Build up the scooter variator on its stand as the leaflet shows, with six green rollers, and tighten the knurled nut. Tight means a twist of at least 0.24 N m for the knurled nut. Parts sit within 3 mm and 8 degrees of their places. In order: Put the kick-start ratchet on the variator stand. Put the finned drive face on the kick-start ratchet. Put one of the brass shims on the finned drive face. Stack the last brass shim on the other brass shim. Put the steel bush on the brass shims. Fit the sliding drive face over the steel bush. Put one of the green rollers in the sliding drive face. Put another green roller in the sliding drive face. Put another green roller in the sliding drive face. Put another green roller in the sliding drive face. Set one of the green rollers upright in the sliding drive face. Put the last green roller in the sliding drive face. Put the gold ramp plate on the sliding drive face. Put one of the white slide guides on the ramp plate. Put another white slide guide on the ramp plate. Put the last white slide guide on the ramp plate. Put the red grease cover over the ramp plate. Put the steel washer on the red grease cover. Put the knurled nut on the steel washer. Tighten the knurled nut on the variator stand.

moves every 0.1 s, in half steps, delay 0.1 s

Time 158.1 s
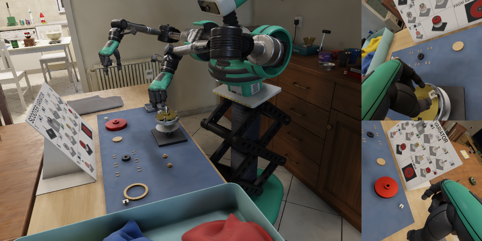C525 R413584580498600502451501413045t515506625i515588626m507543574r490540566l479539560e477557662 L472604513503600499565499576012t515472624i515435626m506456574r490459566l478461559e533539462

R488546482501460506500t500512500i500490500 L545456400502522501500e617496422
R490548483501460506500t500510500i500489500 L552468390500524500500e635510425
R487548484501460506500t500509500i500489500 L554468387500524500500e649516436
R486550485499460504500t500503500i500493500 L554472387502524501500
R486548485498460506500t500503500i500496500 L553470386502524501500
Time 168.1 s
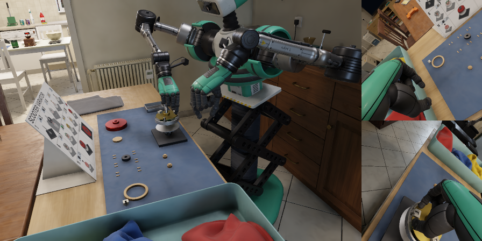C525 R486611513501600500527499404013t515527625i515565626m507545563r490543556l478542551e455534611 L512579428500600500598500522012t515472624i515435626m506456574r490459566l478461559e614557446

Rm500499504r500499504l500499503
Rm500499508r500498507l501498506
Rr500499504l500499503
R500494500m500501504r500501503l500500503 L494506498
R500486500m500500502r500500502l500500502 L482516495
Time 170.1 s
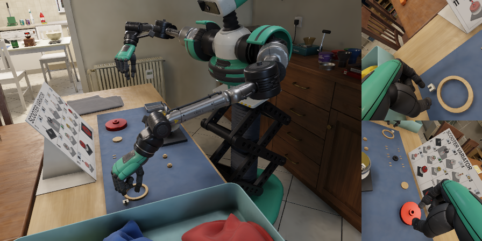C525 R436583557501600498454499411011t515528625i515565626m507543574r490540566l479540559e473550658 L452629410501600501597499526012t515472624i515435626m506456574r490459566l478461559e552565445

R449478547502524501500 L489508495
R470486526502514501500
R486494510
hold
R500500500
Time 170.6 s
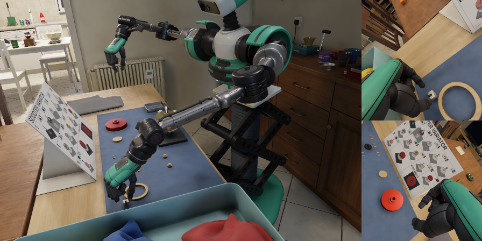C525 R423578568500600499439500421011t515528625i515565626m507543574r490540566l479540559e475552660 L448632409500600500596500526012t515472624i515435626m506456574r490459566l478461559e547568448

hold
L499502502
L501506503
L502510504500498500500
L503510502
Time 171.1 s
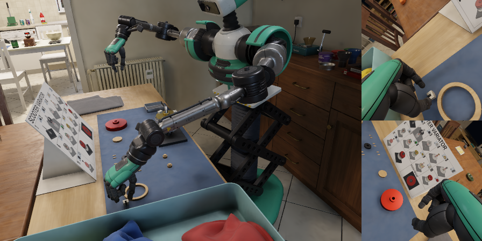C525 R423578568500600500439500421011t515528625i515565626m507543574r490540566l479540559e475552660 L448633409500600500596500527012t515472624i515435626m506456574r490459566l478461559e547568448

L502510504
L503512502500498500500
L503512502
L502510501
L500508500
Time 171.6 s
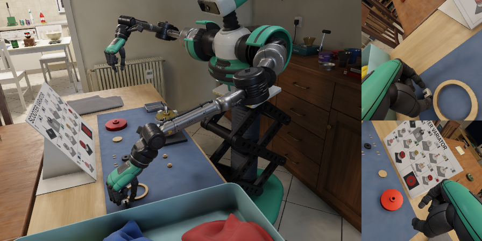C525 R423578568500600500439500421011t515528625i515565626m507543574r490540566l479540559e475552660 L449636410500600500596500528012t515472624i515435626m506456574r490459566l478461559e548569448

L500508500
L502510501
L500500500i500499500
hold
L500500500
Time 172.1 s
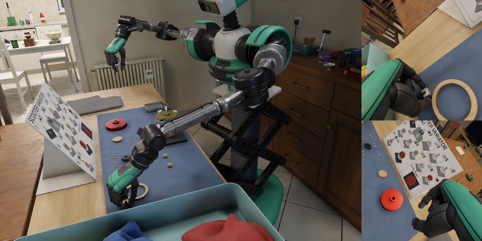C525 R423578568500600500439500421011t515528625i515565626m507543574r490540566l479540559e475552660 L449636409500600500596500528011t515472624i515435626m506456574r490459566l478461559e547570448

hold
hold
hold
L502498501t500498500i500502500
L503496502t500495500i501505500
hold
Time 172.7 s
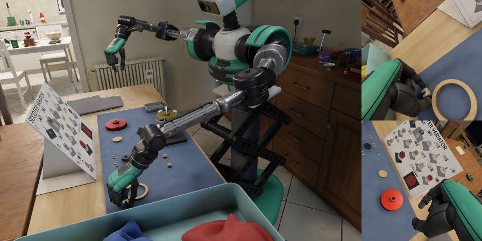C525 R423578568500600500439500421011t515528625i515565626m507543574r490540566l479540559e475552660 L449636410500600500596500528010t515471624i515435626m506456574r490459566l478461559e548570448

Lt500495500i501506500
Lt500495500i500505500
Lt500497499i500504499
L500498500t501493497i501507497m500500498r500500498l501500499
L500496500t501489496i502511496m500500497r500500497l501500497
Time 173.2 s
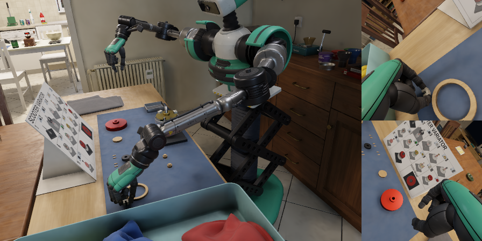C525 R423578568500600500439500421011t515528625i515565626m507543574r490540566l479540559e475552660 L449636410500600500596500528005t515468625i516440626m506456574r490459565l478461559e548569447

L500490500m500500497
L501482503t501489497m500500497r500500497l501500497
L505470518498504499500m500500497r500500497
L512460539498508499500m500500497l501499498
L523458573496512499500i501511496m500500497r500500497l500500498
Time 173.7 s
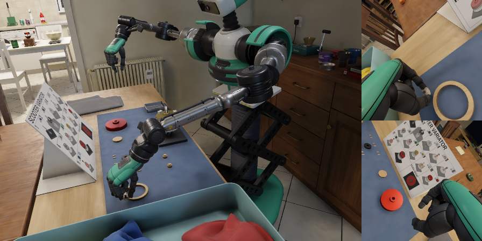C525 R423578568500600500439500421011t515528625i515565626m507543574r490540566l479540559e475552660 L450631412500600499596500526003t515467624i516440625m506456569r490460561l479461555e550567446

L532460603494516498500
L536462621494520498500m500500497r500499497l500500498e557460480
L536464628494522498500e548464486
L537464631494522498500m500500497l500499499e537472491
L540466631492522497500e528480495
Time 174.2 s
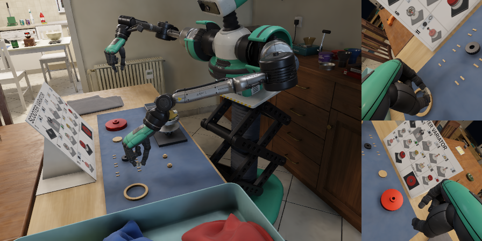C525 R423578568500600500439500421011t515528625i515565626m507543574r490540566l479540559e475552660 L458621440500600492599501511004t515467624i516441625m506456565r490459557l479460552e565557441

L538462629492524497500m500499498r499499499l500499499e518478498
L540464631494524498500e506478502
L537462631494522498500
L538464629493522500500r500499499l500499499
L536466626493522500500
